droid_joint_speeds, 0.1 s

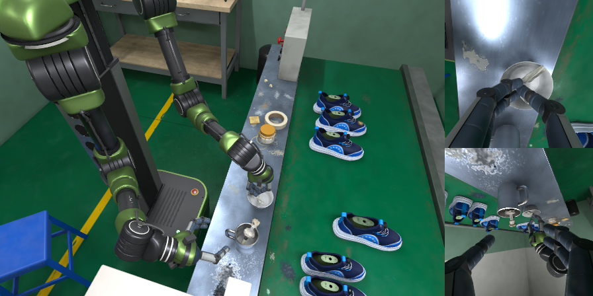R joints 47 -8 120 -128 73 12, 460 -345 937, 47 67 -57, -82 58 0, 79, tips 0 -49 145, 12 48 147, -12 48 146. L joints -39 20 82 -28 -72 -134, 546 -87 811, 0 1 -100, 100 9 0, 0, tips 0 5 146, 12 -2 147, -12 -4 147. Torso joints 606. Camera 573 -612 1680, -19 61 -77, 96 29 -1

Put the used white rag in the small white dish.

[0.00, 0.00, 0.00, 0.00, 0.00, 0.00, 0.37, 0.000, 0.000, 0.000, 0.000, 0.000, 0.000, 0.000, 0.000, 0.000, 0.00, 0.00, -0.07, -0.01, 0.07, 0.03, 1.00, 0.000, 0.000, 0.000, 0.000, 0.000, 0.000, 0.000, 0.000, 0.000, 0.000]
